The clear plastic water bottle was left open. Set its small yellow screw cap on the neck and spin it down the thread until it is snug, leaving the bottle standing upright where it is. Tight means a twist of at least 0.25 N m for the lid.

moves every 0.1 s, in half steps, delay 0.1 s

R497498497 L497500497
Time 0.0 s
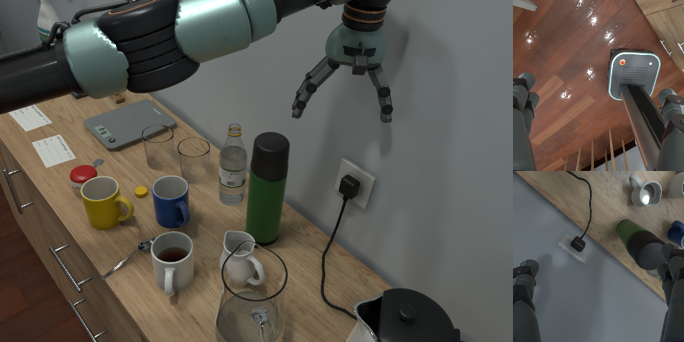C540 R546597411500600501400500508126t500425646i512574647m488574647e476557376 L264614438498600499600502494126t500575645i512426647m488426647e213541379

hold
hold
L499498499
hold
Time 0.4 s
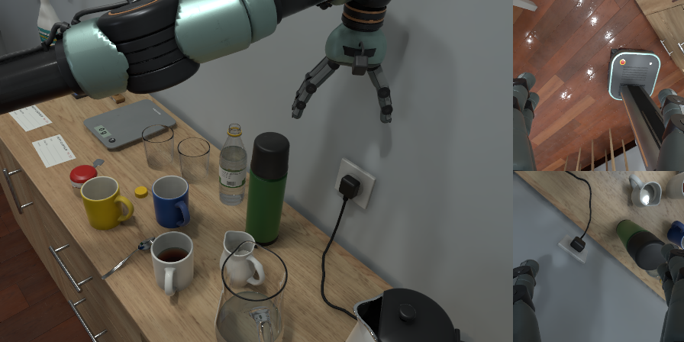C540 R546597411500600501400500508126t500425646i512574647m488574647e476557376 L264615438498600499600502494126t500575645i512426647m488426647e213541379

hold
hold
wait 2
R497496500t500501500i500499500m500499500
R485494514500498500500t500509500i500491500m500491500
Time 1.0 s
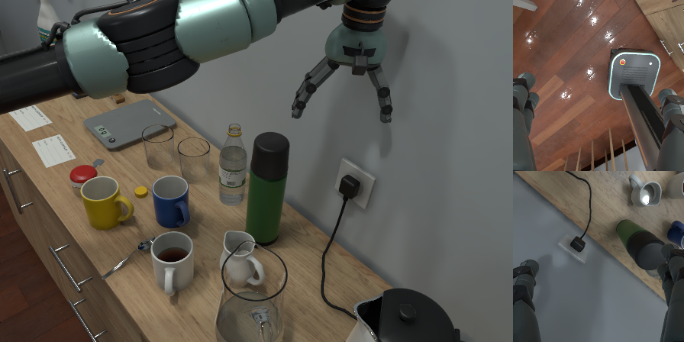C540 R546597411500600501400500508126t500425646i512574647m488574647e476557376 L264614438498600499600502494126t500575645i512426647m488426647e213540379

R469492529500492500500t500512500i500488500m500488500
R449492543500476500500t500511500i500489500m500489500
R434490553501456499500t500508499i500490499m500490499
R423488560501430499500t500506500i500489500m500489500
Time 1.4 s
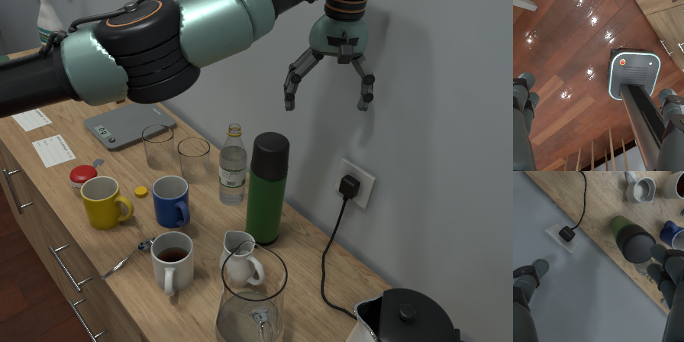C540 R538596419500600500400500495106t500438646i512561647m488561647e477558372 L264614438498600499600502495126t500575645i512426647m488426647e213540379

R420488560501410501500t500506500i500489500m500489500
R417492557500396503500t500506500i500488500m500488500
R418494550501394501500t500507500i500489496m500489496
R415498547501392501500t500508500i500489492m500489492
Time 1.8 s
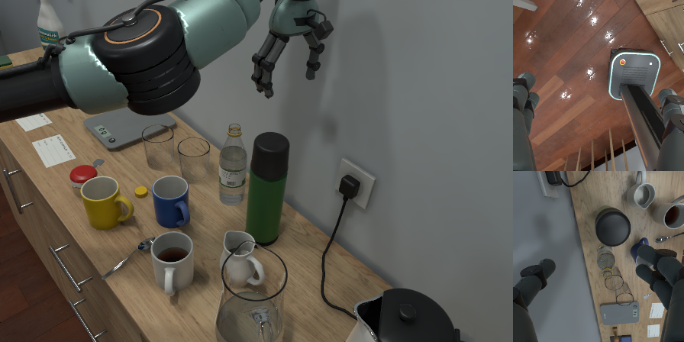C540 R521594431500600500425500434085t500445646i512547647m488547647e477559369 L264614438498600499600502494126t500575645i512426647m488426647e213540379

R416504543501394501500t500508500i500487485m500487485
R413508540500392500500t500509497i500488487m500488487
R414512536500396500500t500509493i500496493m500496493
R411518533500392503500t500509490i500497497m500497497
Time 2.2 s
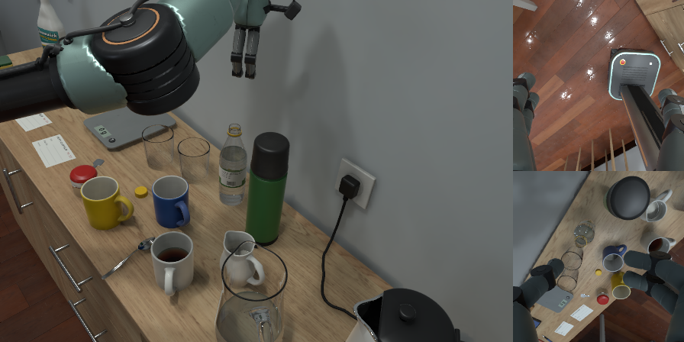C540 R503595440500600500494500400058t500455644i512531632m488531632e477559368 L264614438498600499600502494126t500575645i512426647m488426647e213540379

R411524531500394503500t500512486i500499499m500499499
R412528526501394501500t500513494i500497498m500497498
R415530520501394501500t500498501i500499500m500499500
R416530516500392503500t500498499
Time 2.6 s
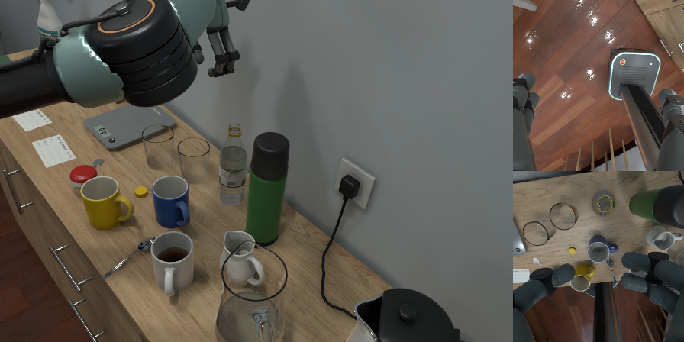C540 R484601446500600499566500425042t500470632i512529630m488529630e476556369 L264614438498600499600502494126t500575645i512426647m488426647e213540379

R416532513500392503500t500499496
R410536511501400501500t500504495
R406542510501408501500t500505498i500495498m500495498
R407544505501428501500t500502499i500501500m500501500
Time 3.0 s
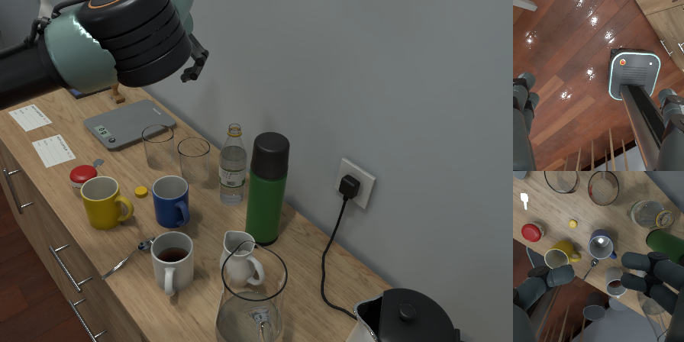C540 R467609449500600499600500492044t500468630i512529631m488529631e474551370 L264614438498600499600502494126t500575645i512426647m488426647e213540379

R411544504501450501500i500501500m500501500
R426536501501476501500t500499500
R449526497
R473514497501500501500
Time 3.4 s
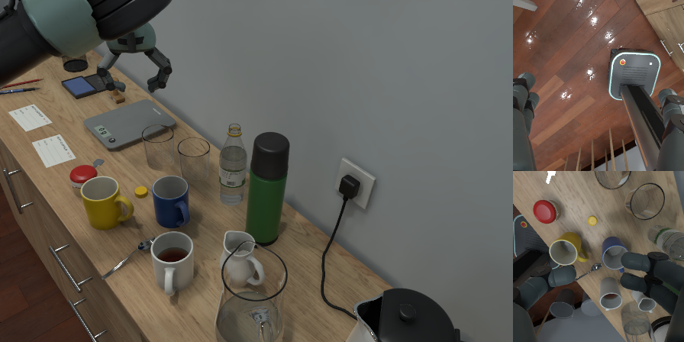C540 R451617450501600498597500523042t500470629i512529630m488529630e468541376 L264615438498600499600502494126t500575645i512426647m488426647e213540379

R491504498
hold
hold
hold
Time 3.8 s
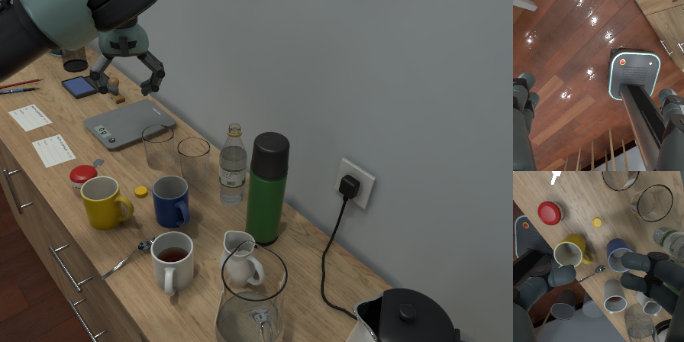C540 R448619450500600499597500523043t500469630i512529630m488529630e467539377 L264614438498600499600502494126t500575645i512426647m488426647e213541379

hold
R500496497
hold
R500496497
hold
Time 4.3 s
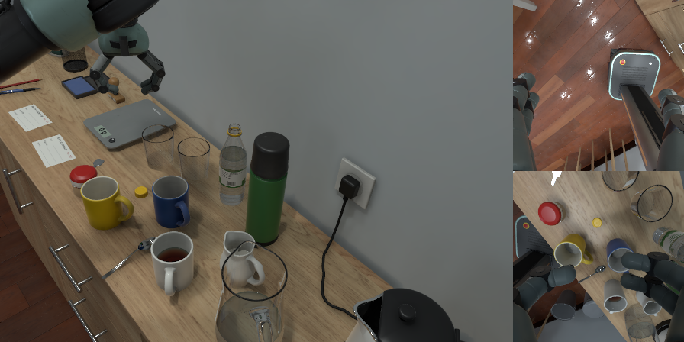C540 R448619450500600499597500523043t500469630i512529630m488529630e467539377 L264614438498600499600502494126t500575645i512426647m488426647e213541379

hold
hold
R500502497 L500502497
R500510497e499510501 L500510497e497516500
R500522497e499524501 L500524497e499528499
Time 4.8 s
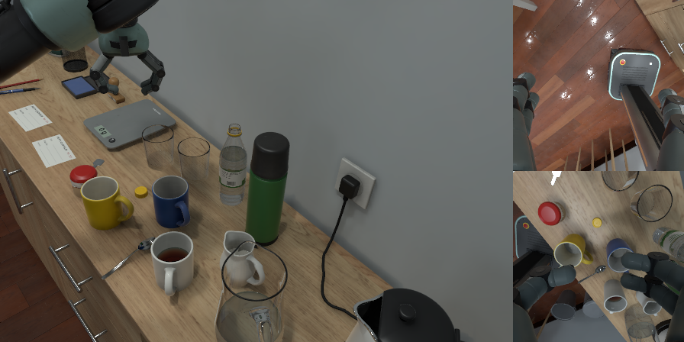C540 R448619450500600499597500523043t500469630i512529630m488529630e467539377 L264615438498600499600502495126t500575645i512426647m488426647e213541379

R500534497e499536501 L500536497e500538500
R500544497e500542503 L500544497e495548503
R500548497e502544504 L499548499e492554506
R500544497e500542503 L499544499e497548503
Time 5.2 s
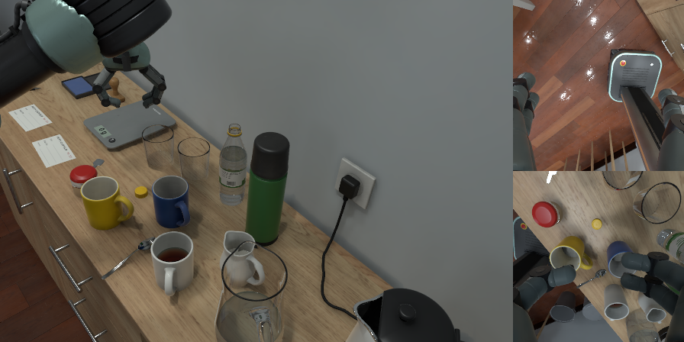C540 R448626450500600499597500523043t500469630i512529630m488529630e467546377 L264622438498600499600502495126t500575645i512426647m488426647e212549379

R500544497e500542503 L500544497e499546501
R500540497e499540501 L500538497e501540499
R500536497e499538501 L500536497e501538499
R500534497e497536500 L500536497e501536499
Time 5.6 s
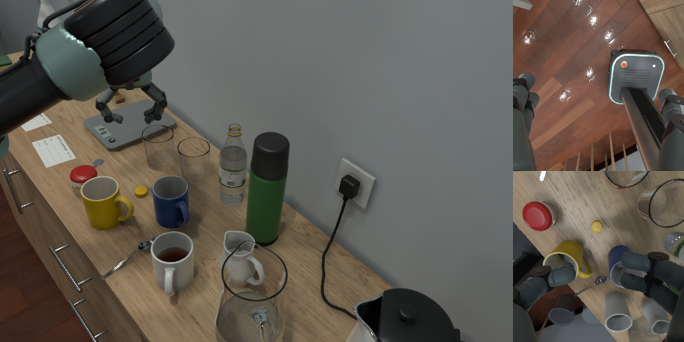C540 R448637450500600499597500523043t500469630i512529630m488529630e468555377 L264633438498600499600502494126t500575645i512426647m488426647e211559380

R500538497e499538501 L500538497e500540500
R500540497e499538501 L499540499e500542500
R499540499e499540501 L499540499e500540500
R499536499e497538500 L500536497e501536499
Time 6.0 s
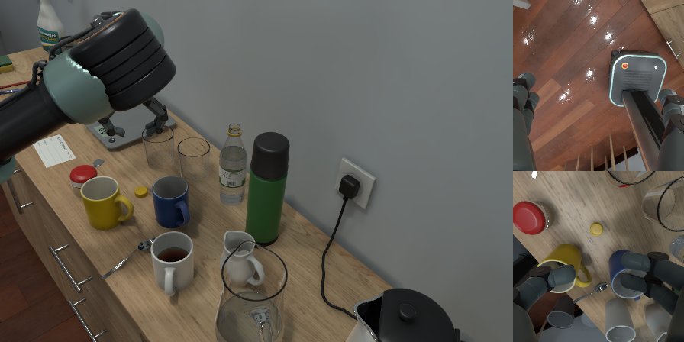C540 R448646450500600499597500523043t500469630i512529630m488529630e468564377 L264642438498600499600502494126t500575645i512426647m488426647e211568380

R500536497e499538501 L500536497e501538499
R500538497e499538501 L500538497e500540500
R501538499e499538501 L499538499e500540500
R501534499e497536500 L499534499e504534498
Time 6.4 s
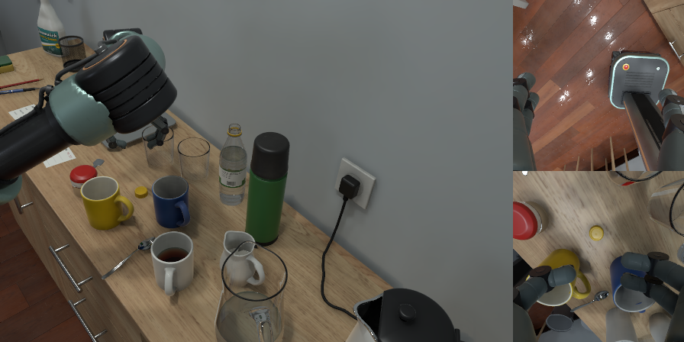C540 R448654450500600499597500523043t500469630i512529630m488529630e468572377 L264650438498600499600502495126t500575645i512426647m488426647e211576380

R500522497e494530498 L500524497e512520492
R500510497 L500512497
hold
hold
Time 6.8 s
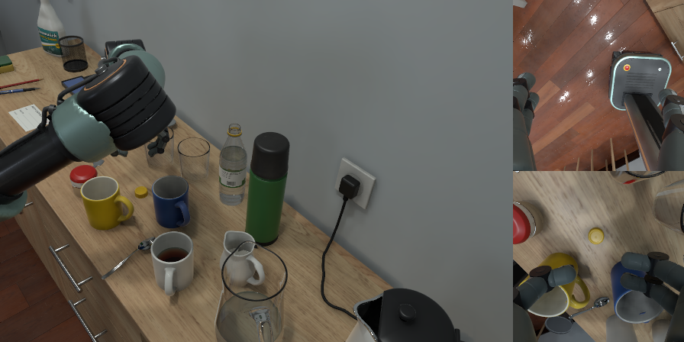C540 R448659450500600499597500523043t500469630i512529630m488529630e467579377 L264654438498600499600502494126t500575645i512426647m488426647e213581379

hold
hold
R499518499
R497540497
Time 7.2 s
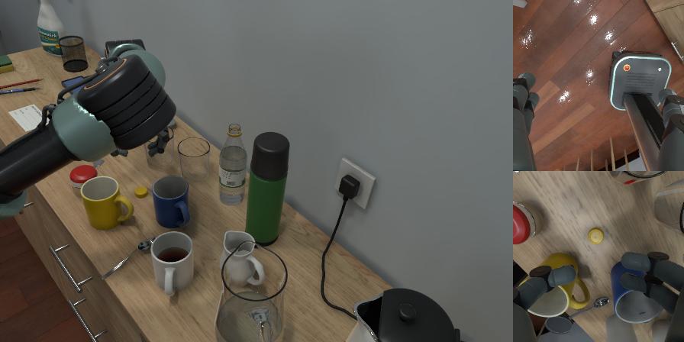C540 R448659450500600499597500523043t500469630i512529630m488529630e467579377 L264654438498600499600502495126t500575645i512426647m488426647e213581379

R499564499
R499580501
R497588500
R494580498
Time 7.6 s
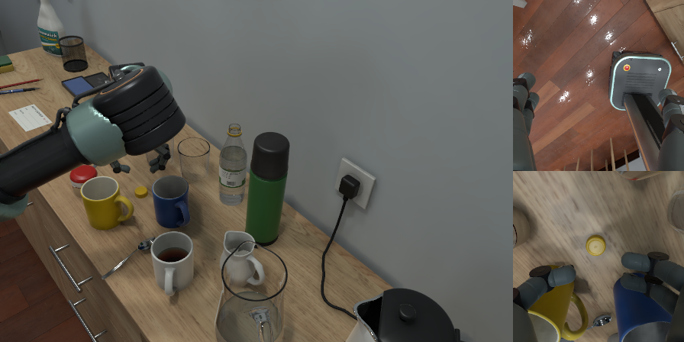C540 R448674450500600499597500523043t500469630i512529630m488529630e470584381 L264654438498600499600502494126t500575645i512426647m488426647e213581379

R494562498
R497546497
R499530499
R501520499
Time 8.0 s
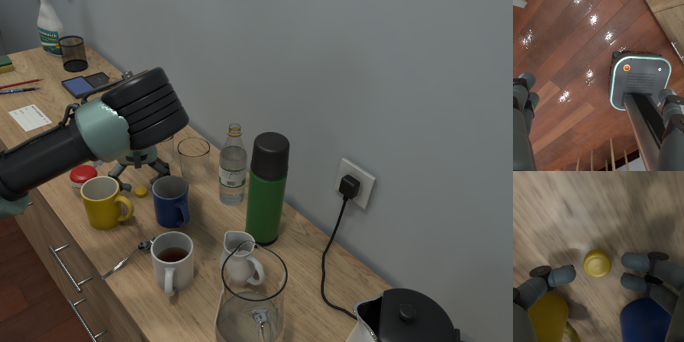C540 R447686450500600499597500523043t500469630i512529630m488529630e470587387 L264655438498600499600502495126t500575645i512426647m488426647e213581379

R501510499
hold
hold
Rt500506500i500496500m500496500
Ri500495500m500495500
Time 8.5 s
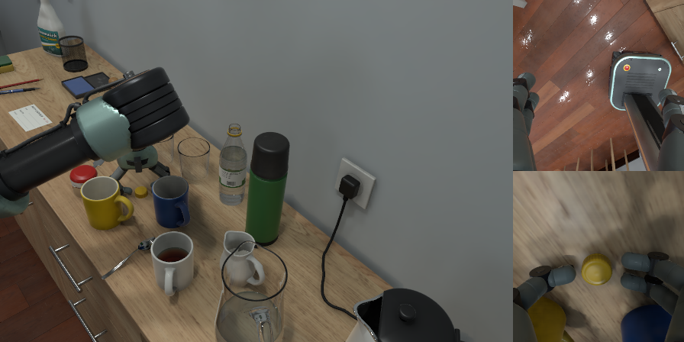C540 R447688450500600499597500523042t500469630i512529630m488529630e470588388 L264655438498600499600502494126t500575645i512426647m488426647e213581379

Rt500506500
Ri500495500m500495500
Ri500495500m500495500
Rt500501500i500495500m500495500
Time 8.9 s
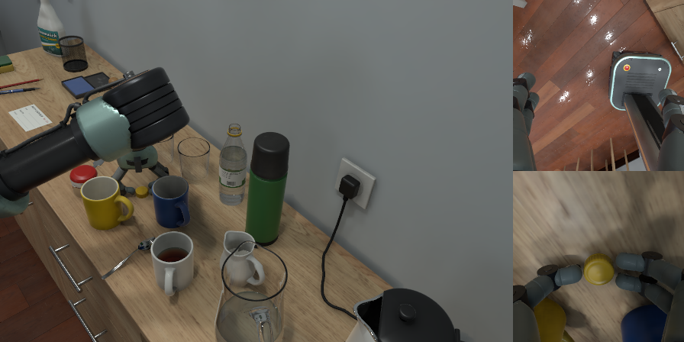C540 R447688450500600499597500523031t500476630i512524630m488524630e470588388 L264655438498600499600502494126t500575645i512426647m488426647e213581379

Rt500502500i500495500m500495500
Rt500503499i500495500m500495500
Rt500498499i500495500m500501500
Rt500503498i500498499m500497499
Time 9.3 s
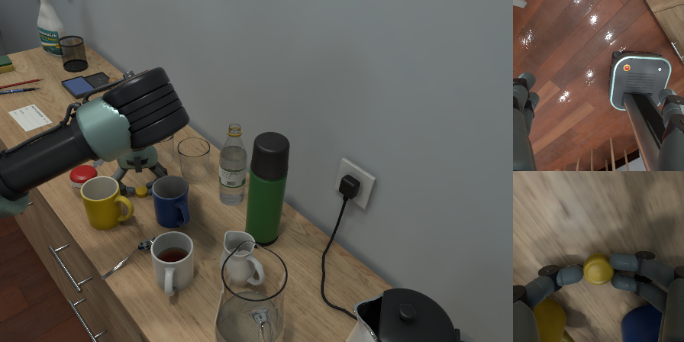C540 R447688450500600499597500523025t500477630i512519630m488520631e470588388 L264655438498600499600502495126t500575645i512426647m488426647e213581379

Rt500511495i500493496m500492496
Rt500515493i500491495m500488495
Rm500489495
R500496497t500514494i500489495m500488495
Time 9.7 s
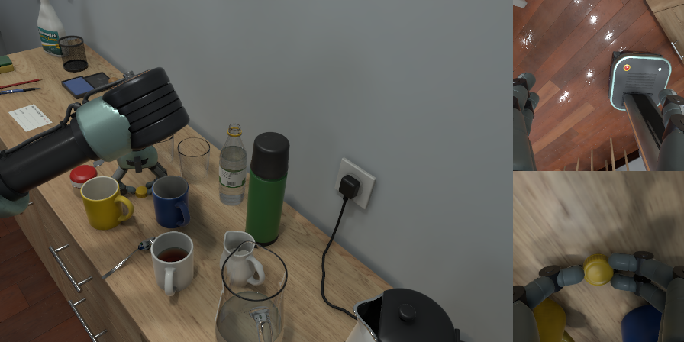C540 R447688450500600499597500523023t500478629i512518630m488519630e470588388 L264655438498600499600502495126t500575645i512426647m488426647e213581379

R501482499
R500464500m500487494
R501438499i500488494
R500418497
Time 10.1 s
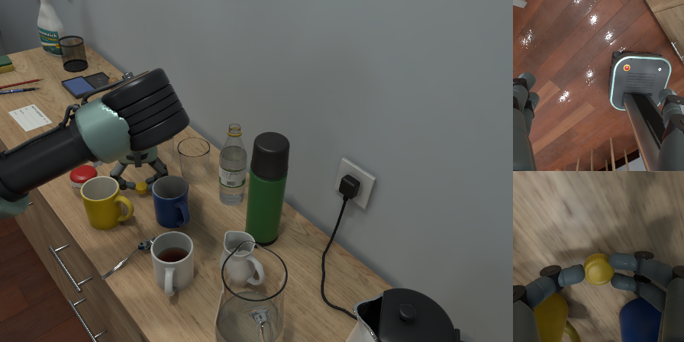C540 R447683450500600499597500523023t500478629i512518631m488519631e470587386 L264655438498600499600502494126t500575645i512426647m488426647e213581379

R498404496
R501400496500498500500t500515492i500487493m500485493
R508398497500488500500t500517491i500485492m500484492
R517394496497478500500t500519489i500484490m500482490
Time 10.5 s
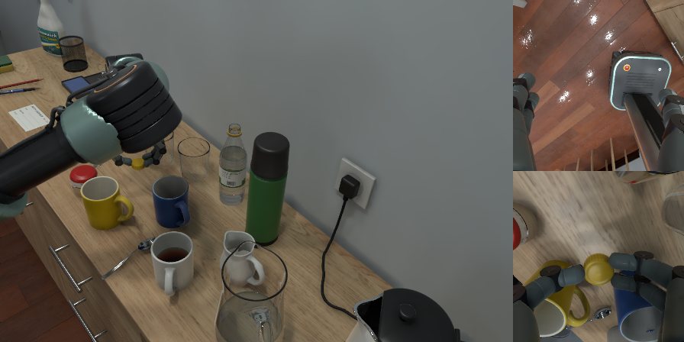C540 R447663450500600500597500525023t500478629i512518631m488519631e469582379 L264655438498600499600502494126t500575645i512426647m488426647e213581379

R528398496497468500500
R540400498500462500500
R547406496500460500500
R555404495500460500500t500517490i500485491m500483491
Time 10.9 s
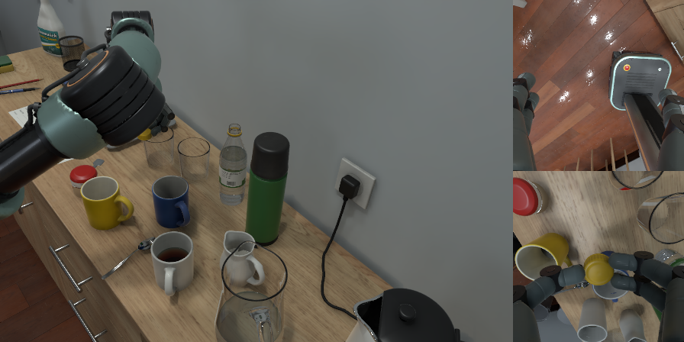C540 R454642450500600499588500547023t500478629i512518631m488519631e464574373 L264655438498600499600502494126t500575645i512426647m488426647e213581379

R565410496500460500500t500514493i500487493m500486493
R578418497500460500500i500488493
R588442498499460499500t500515492i500487492m500485492
R596462497499460499500t500517491i500485492m500484491
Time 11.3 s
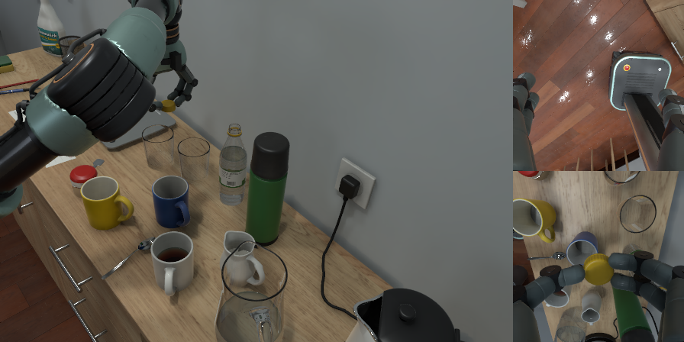C540 R467625449500600500573500568023t500478629i512517631m488519631e462571371 L264655438498600499600502495126t500575645i512426647m488426647e213581379

R602482497499466499500t500519490i500484491m500482491
R599500497500474500500
R583520497500486497500
R565536499500494497500m500482490
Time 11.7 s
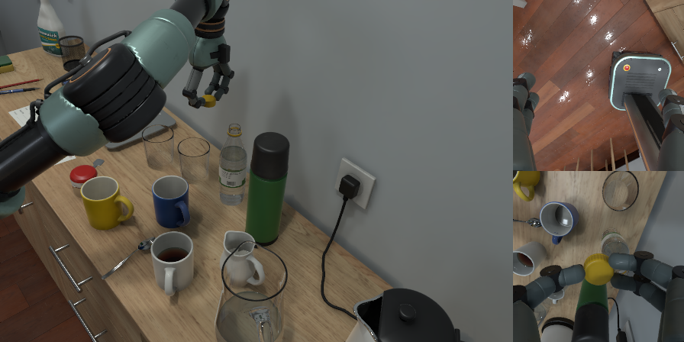C540 R490621449500600499553501585022t500479629i512517631m488519631e464574375 L264655438498600499600502495126t500575645i512426647m488426647e213581379

R534542501
R511538499t500517491i500485492m500483491
R500522497t500515492i500486493m500485492
Rt500513494i500488494m500487493
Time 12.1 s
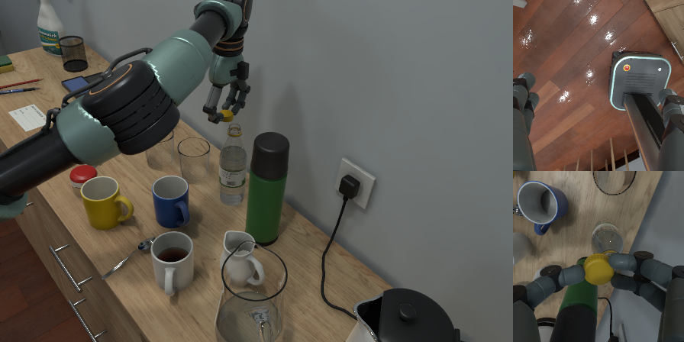C540 R497630449500600499552501585022t500478630i512517631m488519631e468580376 L264655438498600499600502494126t500575645i512426647m488426647e213581379

R499498499
hold
R500498500500502500500
R509498502500508500500
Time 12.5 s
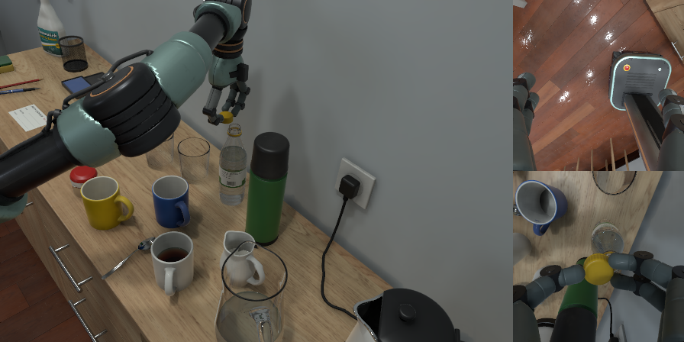C540 R497630450501600499552500585023t500478630i512517631m488519631e469581376 L264655438498600499600502494126t500575645i512426647m488426647e213581379

R519496506501514499500
R523496507501514499500
R522496506500512500500
R513496504
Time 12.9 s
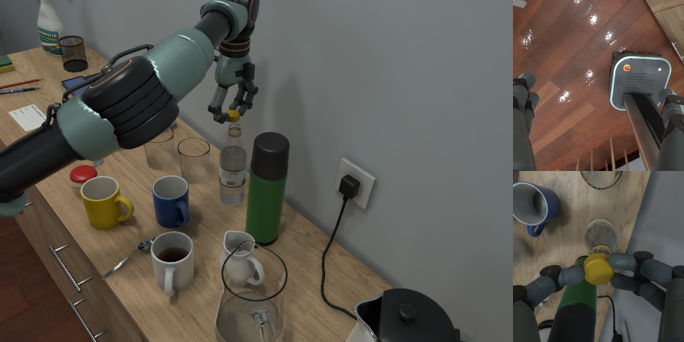C540 R501630451501600499560500580023t500478630i512517631m488519631e468580379 L264655438498600499600502494126t500575645i512426647m488426647e213581379

hold
hold
hold
hold
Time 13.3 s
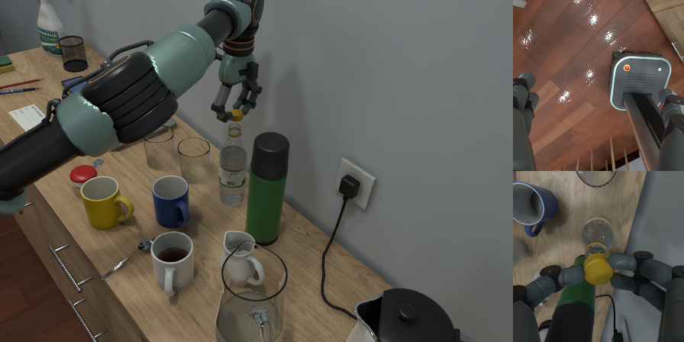C540 R502630451501600499561500579023t500478630i512517631m488519631e467579381 L264655438498600499600502495126t500575645i512426647m488426647e213581379

hold
R498500496
hold
hold
hold
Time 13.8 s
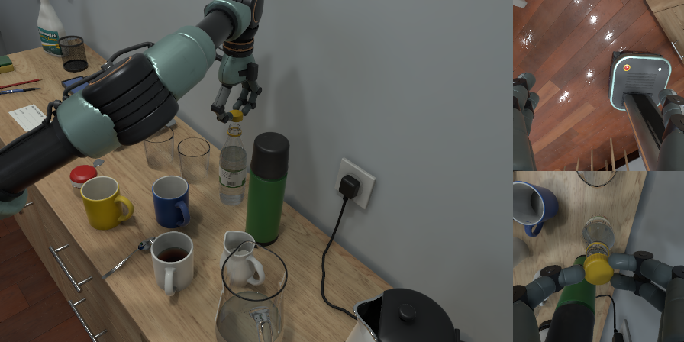C540 R502630451501600499561500579023t500478630i512517631m488519631e467580380 L264655438498600499600502494126t500575645i512426647m488426647e213581379

R500510494
R501520493
R501522496
R503518497
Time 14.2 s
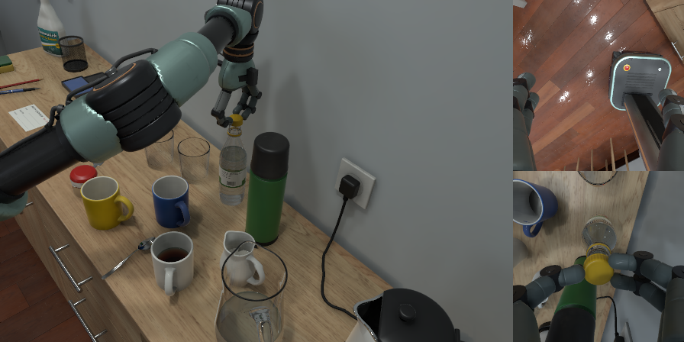C540 R502632451501600499561500579023t500478630i512517631m488519631e469581379 L264655438498600499600502494126t500575645i512426647m488426647e213581379

R501514499
R499512499
R499514499t500514493i500487493m500486492
R499518499500504500500t500516492i500486492m500485491
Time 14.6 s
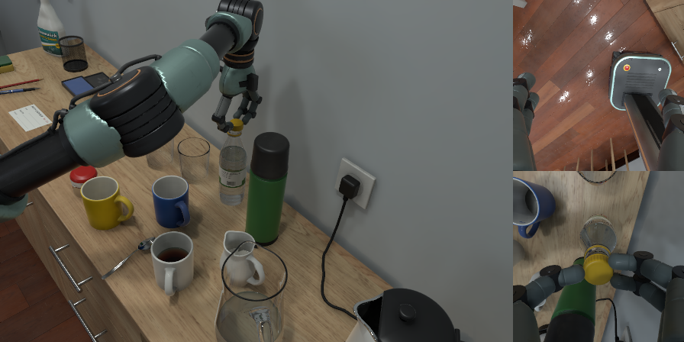C540 R503635451501600499561500579023t500478630i512517630m488519631e470583379 L264655438498600499600502494126t500575645i512426647m488426647e213581379

R500520500499524501500t500518491i500485492m500483491
R500518500499548501500t500519490m500483491
R500518500499574501500
R503520500499594501500t500520488i500485494m500484492
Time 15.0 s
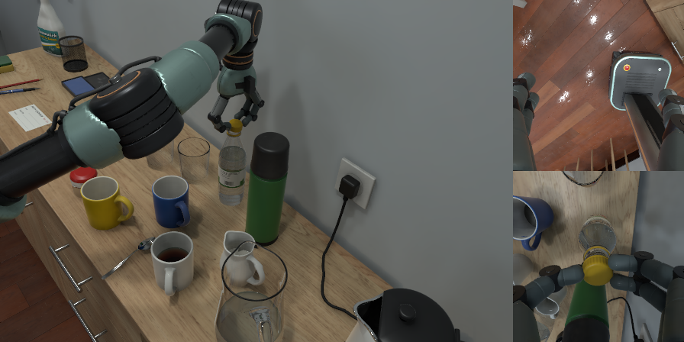C540 R502636450501600500578499562023t500478629i512517628m488519630e470584378 L264655438498600499600502494126t500575645i512426647m488426647e213581379

R504518498499604501500
R503512497499606501500
R503514497500608500500
R504514498500608500500
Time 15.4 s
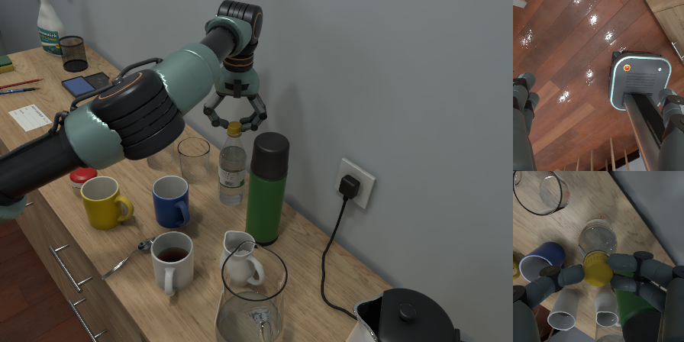C540 R502637450500600499600500492022t500478629i512517629m488519630e470584379 L264655438498600499600502494126t500575645i512426647m488426647e213581379

R504514498501608501500
R504514496500606503500
R504514496500606503500
R503514497499606501500
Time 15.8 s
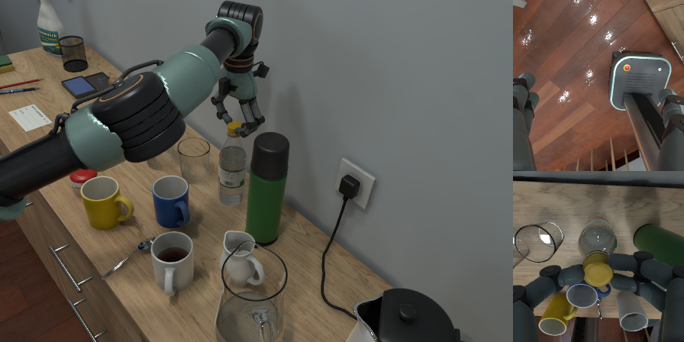C540 R501637450499600500565500424022t500478629i512517629m488519630e471585378 L264655438498600499600502494126t500575645i512426647m488426647e213581379

R503516497500608500500
R503516497500606500500
R503514497501606501500
R503514497500606503500
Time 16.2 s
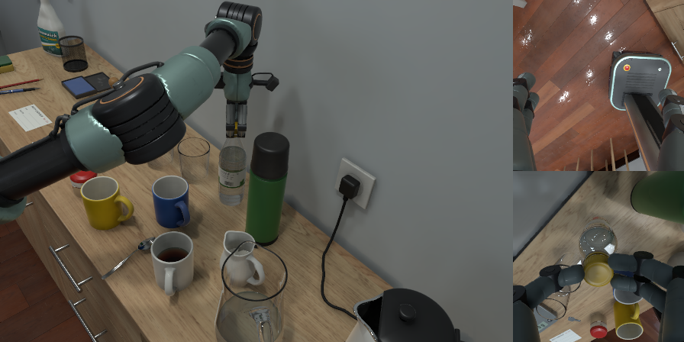C540 R500637450500600500502500400022t500478629i512517629m488519630e471585378 L263655438498600499600502494126t500575645i512426647m488426647e213581379

R503514497500606503500
R503514497500608500500
R501514499500608500500
R501514499500608500500
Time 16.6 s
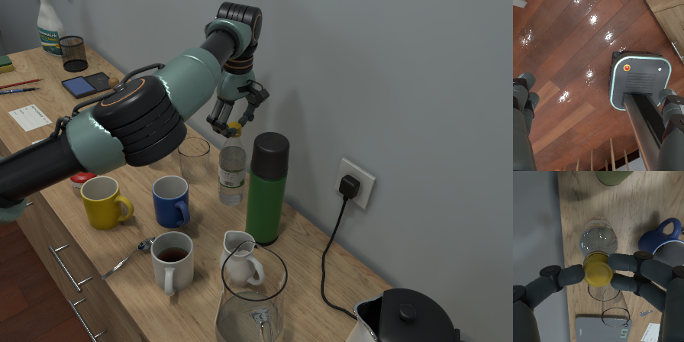C540 R500638451500600501425501434022t500478629i512517629m488519630e471586377 L264655438498600499600502494126t500575645i512426647m488426647e213581379

R503514497500606500500
R503514497500606500500
R503514500500606500500
R503514500499600501500
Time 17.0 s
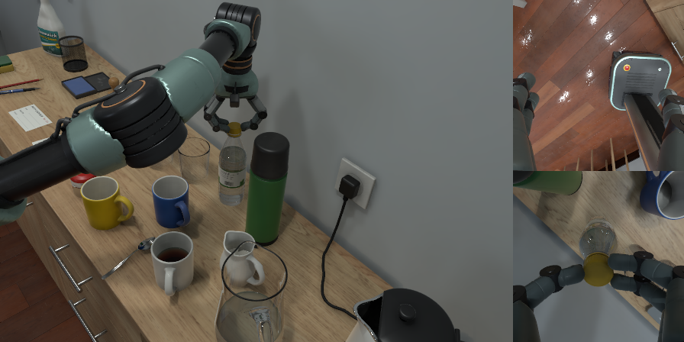C540 R501638452500600502400500506022t500478629i512517629m488519630e472586377 L264655438498600499600502494126t500575645i512426647m488426647e213581379

R504512498499564501500
R504512498500526500500
hold
hold
